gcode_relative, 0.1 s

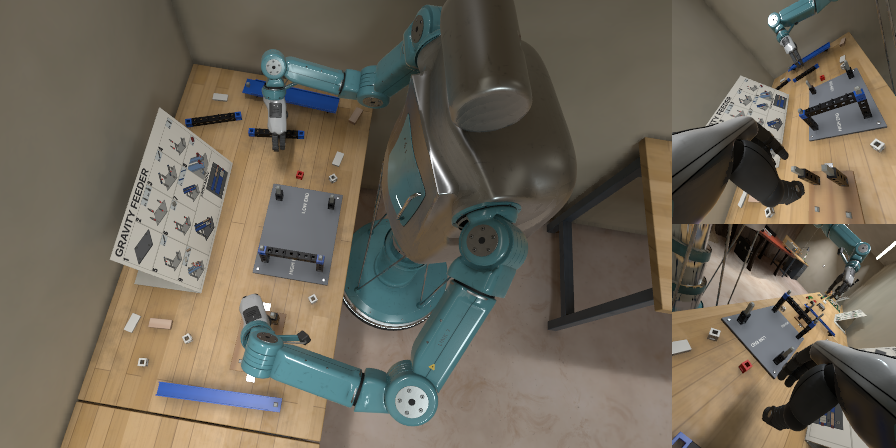R 401 -275 118, 0 0 -100, 15 99 0, 42, tips 15 18 125, 21 75 125, 4 75 125. L 487 260 209, 0 0 -100, -33 95 0, 23, tips 15 -20 124, 15 -73 126, 7 -44 74. Base. Camera 382 450 1282, -9 -35 -93, -99 12 5

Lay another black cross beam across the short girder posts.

T1 G91 G1 X2.5 Y-13.1 Z-8.3 A0.0 B0.0 C0.0 S42.3
T2 G91 G1 X0.0 Y0.0 Z0.0 A0.0 B0.0 C0.0 S23.2
